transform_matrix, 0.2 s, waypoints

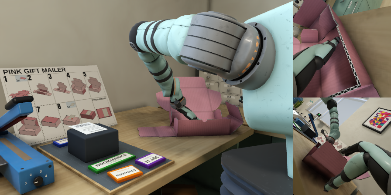R 479 -246 895, 25 67 -70, 24 65 72, 81, tips 13 -10 103, 18 86 105, 3 89 105. L 529 24 804, 1 14 -99, 0 99 14, 25, tips 47 -87 62, 23 -120 81, 3 -129 86. Base. Camera -319 511 1118, 92 -34 -17, -34 -94 1
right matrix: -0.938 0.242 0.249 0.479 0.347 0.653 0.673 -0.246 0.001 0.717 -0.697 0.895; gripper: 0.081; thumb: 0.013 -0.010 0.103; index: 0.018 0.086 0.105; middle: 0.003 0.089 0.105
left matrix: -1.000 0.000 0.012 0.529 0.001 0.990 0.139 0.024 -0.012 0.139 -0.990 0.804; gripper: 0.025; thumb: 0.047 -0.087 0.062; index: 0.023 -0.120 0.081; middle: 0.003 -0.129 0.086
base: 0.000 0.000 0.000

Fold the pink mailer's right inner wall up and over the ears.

right matrix: -0.937 0.245 0.248 0.480 0.348 0.654 0.672 -0.246 0.003 0.716 -0.698 0.895; thumb: 0.014 -0.010 0.103; index: 0.018 0.089 0.104; middle: 0.003 0.090 0.105
left matrix: -1.000 0.003 0.003 0.528 0.004 0.983 0.184 0.026 -0.003 0.184 -0.983 0.801; gripper: 0.010; middle: 0.004 -0.111 0.100
